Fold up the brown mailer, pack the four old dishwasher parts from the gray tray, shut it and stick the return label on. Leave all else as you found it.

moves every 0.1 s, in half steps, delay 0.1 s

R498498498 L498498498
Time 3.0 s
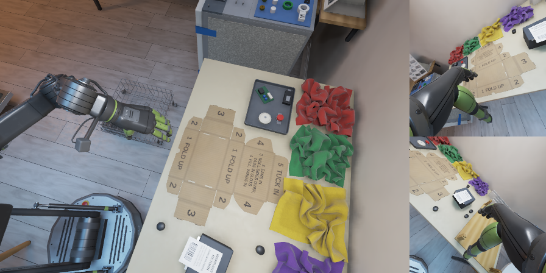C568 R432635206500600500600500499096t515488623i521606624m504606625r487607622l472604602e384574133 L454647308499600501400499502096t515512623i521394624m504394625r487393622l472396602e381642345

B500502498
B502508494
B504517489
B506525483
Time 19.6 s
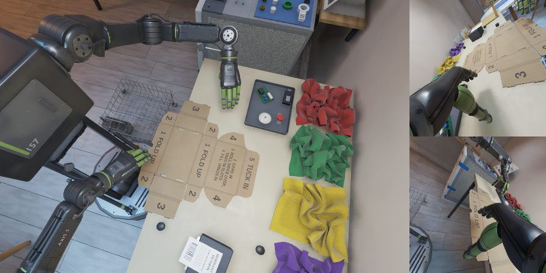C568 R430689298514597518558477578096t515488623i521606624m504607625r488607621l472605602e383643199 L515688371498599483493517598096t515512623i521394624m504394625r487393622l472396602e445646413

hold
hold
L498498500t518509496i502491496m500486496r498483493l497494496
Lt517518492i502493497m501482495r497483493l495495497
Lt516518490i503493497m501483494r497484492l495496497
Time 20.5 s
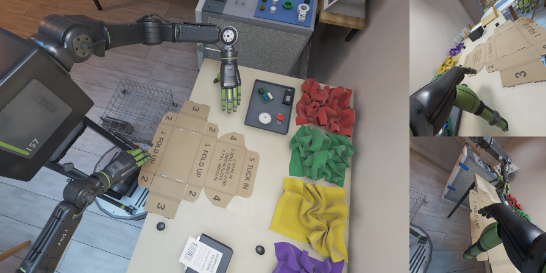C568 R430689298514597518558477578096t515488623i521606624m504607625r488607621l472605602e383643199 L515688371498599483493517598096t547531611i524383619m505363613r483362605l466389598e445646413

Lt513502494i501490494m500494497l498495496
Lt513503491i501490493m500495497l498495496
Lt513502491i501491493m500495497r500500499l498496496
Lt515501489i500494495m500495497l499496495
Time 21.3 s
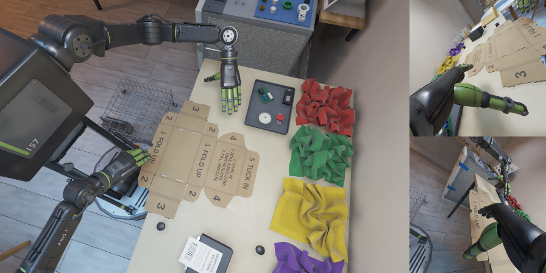C568 R430689298514597518558477578096t515488623i521606624m504607625r488607621l472605602e383643199 L515688371498599483493517598096t587522592i526365607m504347603r482355597l464382592e445646413

Lt511498487i501495494
Lt509497489i501495494l498496495
L498496500t510496486i500495494
Lt509495487l499496495
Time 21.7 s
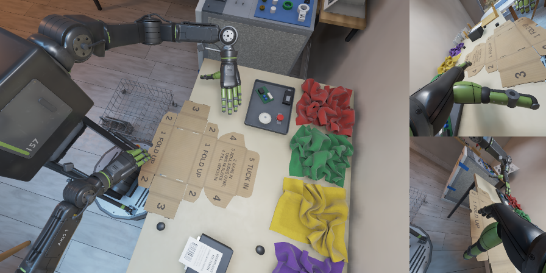C568 R430689298514597518558477578096t515488623i521606624m504607625r488607621l472605602e383643199 L515688371498599483493517598096t602520575i527359600m504347602r482355597l463380590e445646413

Lt508494487i500498498l499496495
Rt518488495i502509496m500516496r498516494l496507495 Lt508494487
Rt517481491i502507497m501518495r497517493l495505497 Lt506495489l498496495
Rt518483490i503507497m501517494r497516492l495504497 Lt505496488l498496495
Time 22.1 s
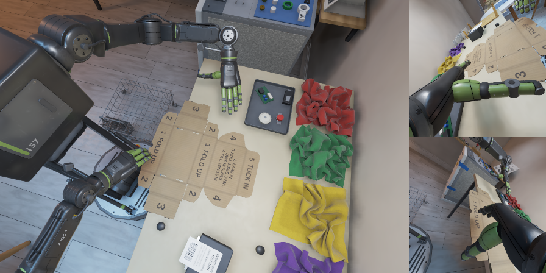C568 R430689298514597518558477578096t525481621i522609623m504616623r486616618l469609600e383643199 L515688371498599483493517598096t614509559i527356597m504347602r482355597l462378587e445646413

Rt518490491i502507497m501517492r498515490l496505496 Lt505496482l499498497
Rt518495492i501507496m500516490r498515489 Lt505493483
Rt519498492i500507496m500513491r498514488 Lt504493484
Rt516499493i501507496m500509494r499510491l499505496
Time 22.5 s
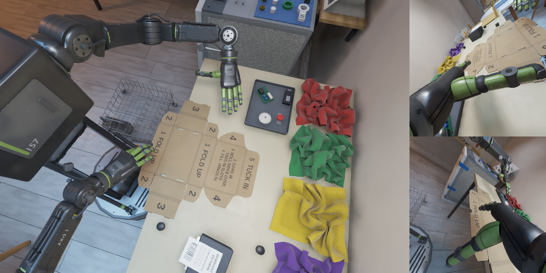C568 R430689298514597518558477578096t552468609i524617619m505640611r483639604l465614595e383643199 L515688371498599483493517598096t621501537i527356597m504347602r482355597l461376585e445646413

Rt512500495i501510493r499506494l499504496
Rt513501494i501509494m500504498r500503497l499504495
Rt516502491i501509493m500504497l498504495
Rt517502489i501510492m500504497l498506493
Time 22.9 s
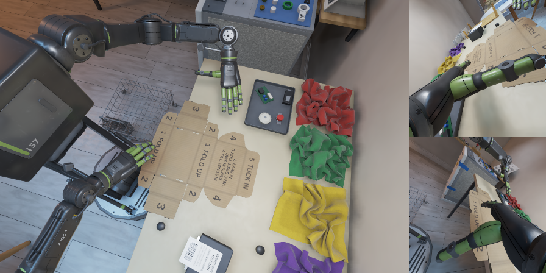C568 R430689298514597518558477578096t568471603i525628612m505646608r482645598l463618591e383643199 L515688371498599483493517598096t622498533i527356597m504347602r482355597l461376585e445646413

Rt516502488i501508492m500504497
Rt514503489i501508492m500504498
R498506498t514504488i501508491m500503497 L500504498502502500500
R498520500t513504486 L506518496502504500500
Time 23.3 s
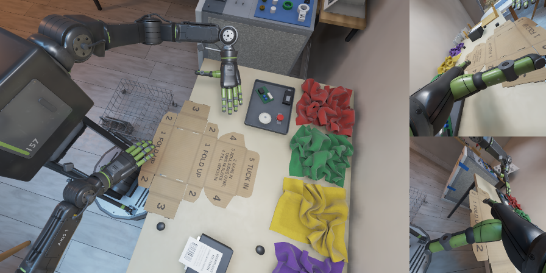C568 R430689298514597518558477578096t590476589i526639602m505653603r482645597l462624585e383643199 L515688371498599483493517598096t622498533i527356597m504347602r482355597l461376585e445646413

R496536500t512503485m500502497 L514534495500506498500
R496550500t510503485m500505493 L520548495500508498500
R496558500t509504487 L522554495502508498500
R496560502t508505487 L524558494502508498500
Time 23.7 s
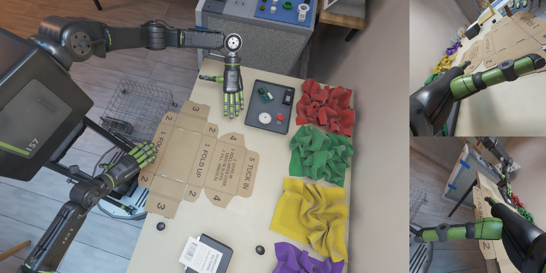C568 R430698298514597518558477578096t606482570i527643597m505653603r482645597l462624585e381646200 L519697370498599484498516599096t622498533i527356597m504347602r482355597l461376584e449648409

R494552500t507505487 L520552495502508498500
R496536500t507505486 L514540497502508498500
R496522500t506506487 L508524499
R496518500t505505487 L502510500500502498500
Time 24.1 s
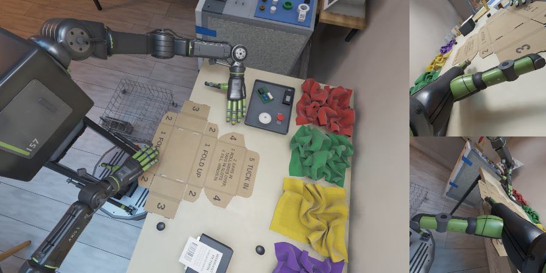C568 R430708298514597518558477578096t616492555i527643597m505653603r482645597l462624585e378651203 L523708369497599485504515599096t622498533i527356597m504347602r482355597l461376584e456650400

R498516498t504505484
R498516498t503506483m500505493
R498514500m499505493 L497496490500500500500
Rt501502494m499505493 L494498472498502502500
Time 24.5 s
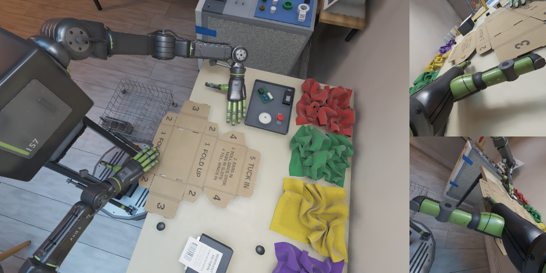C568 R430711298514597518558477578096t621500535i527643597m505656600r482646597l462624584e377653204 L523709369498599485505515599096t622498533i527356597m504347602r482355597l461376584e457650398

Rr500498502 L489502451496504506500
Rm500499500r500497503 L484504437491504509500
Rm500497504r500496505 L481508429487504513500
Rr500495505 L477512428485500515500
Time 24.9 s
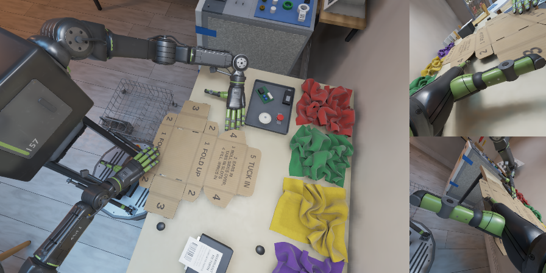C568 R430712298514597518558477578096t622501532i527643597m504657598r482645597l462624584e376653204 L521710358492598480506520598096t622498533i527356597m504347602r482355597l461376584e458652395

Rm500501499r500495505 L480512445487498513500
Rr500497503 L488504473
Rm500501498r500500501 L496498494498500502500
Rr499502499
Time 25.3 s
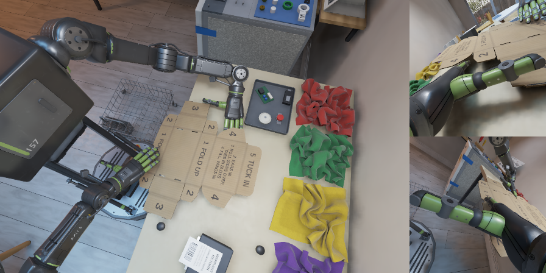C568 R430712298514597518558477578096t622501532i527643597m504656600r483643599l462624584e377653204 L518712348485595473504528596096t622498533i527356597m504347602r482355597l461376584e458655389

Rm500498502r499502497
Rr499502497
R498486500r499505493
R500466500500502500500r499505493
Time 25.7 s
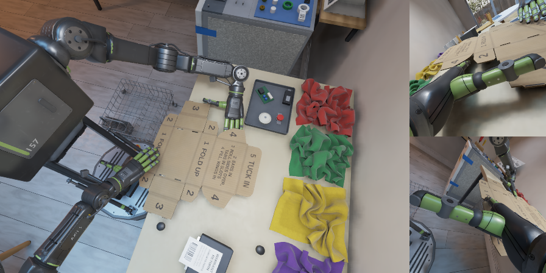C568 R430712298514597518558477578096t622501532i527643597m504654601r482645598l462624584e377653204 L518712348484595473504528596096t622498533i527356597m504347602r482355597l461376584e459655389

R509456509500516502500e504508506
R524460526498538502500r500502497e491548542
R536470536498556502500r500501499e485578575 Lm500500499
R542480539498564502500e490582598
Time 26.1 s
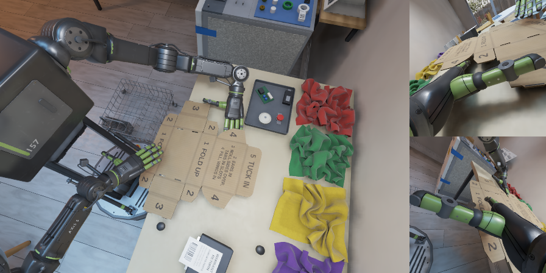C568 R433704301516598515572478566096t622501532i527643597m504654602r482647595l462624584e376657207 L518712348484595473504528596096t622498533i527356597m504347602r482355597l461376584e459655389

R542486539498564500500r501500500e497576610
R542488539498564500500r501499501e504566621
R538500535498558500500r500498502e506550617 Lm500500501
R532520530498550500500r500498502e503536602 Lm500502504
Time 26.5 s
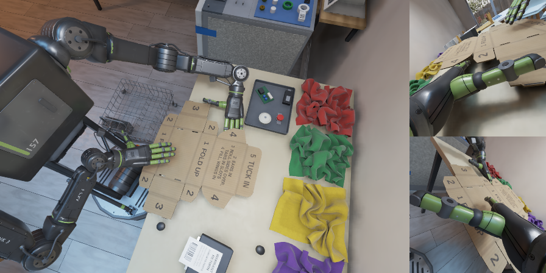C568 R443701309519598506595480526096t622501532i527644597m504654602r482647596l462624584e375673229 L518712349485595473504528596096t622498533i527356597m504347601r482355597l461376584e459655389

R521532521498534500500 Lm499504505
R509532509498516500500 Lm499502503
R502526500 Lm500499498
R496526498m501498502 Li501499498m501497497
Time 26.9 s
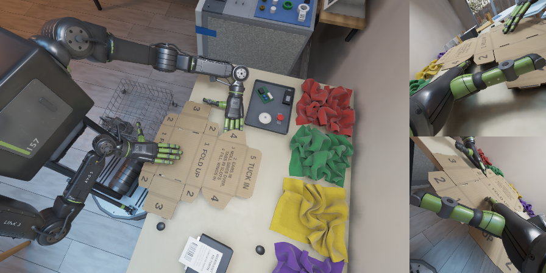C568 R448708313519598501598481506096t622501532i527644597m504655599r482645597l462624584e375678245 L518712349485595473504528596096t622498533i526357597m504349606r482355597l461376584e459656389

R496528498m501495506r500499501 Li501497495m501498497
R496532500m502491510r500498503 Li502496494
R494530500i499498503m503488513r501495505 Li502495493m500498497
Ri500495506m503487514r501493508 Li502495494m500495493
